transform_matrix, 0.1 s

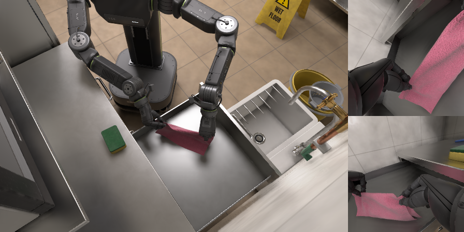R 603 287 106, 2 77 -64, 100 -2 1, 0, tips 13 32 106, 19 41 105, 7 41 107, -8 36 47, -18 35 43. L 612 468 85, 3 17 -98, -100 5 -3, 0, tips 10 -32 105, 20 -39 105, 3 -42 107, -8 -36 47, -18 -35 43. Camera 1042 416 1141, -42 -8 -90, -18 98 0
right matrix: 0.007 1.000 0.018 0.603 0.636 -0.018 0.772 0.287 0.772 0.006 -0.636 0.106; gripper: 0.000; thumb: 0.013 0.032 0.106; index: 0.019 0.041 0.105; middle: 0.007 0.041 0.107; ring: -0.008 0.036 0.047; little: -0.018 0.035 0.043
left matrix: -0.048 -0.998 0.035 0.612 -0.984 0.053 0.171 0.468 -0.173 -0.026 -0.985 0.085; gripper: 0.000; thumb: 0.010 -0.032 0.105; index: 0.020 -0.039 0.105; middle: 0.003 -0.042 0.107; ring: -0.008 -0.036 0.047; little: -0.018 -0.035 0.043

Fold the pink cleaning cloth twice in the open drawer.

right matrix: 0.031 0.999 0.020 0.592 0.628 -0.036 0.778 0.287 0.778 -0.012 -0.628 0.122; thumb: 0.014 0.052 0.098; index: 0.017 0.033 0.101; middle: 0.004 0.031 0.101; ring: -0.008 0.035 0.048; little: -0.018 0.034 0.043
left matrix: -0.037 -0.999 0.031 0.588 -0.985 0.041 0.170 0.471 -0.171 -0.024 -0.985 0.116; thumb: 0.015 -0.053 0.098; index: 0.018 -0.034 0.102; middle: 0.004 -0.031 0.101; little: -0.018 -0.034 0.044
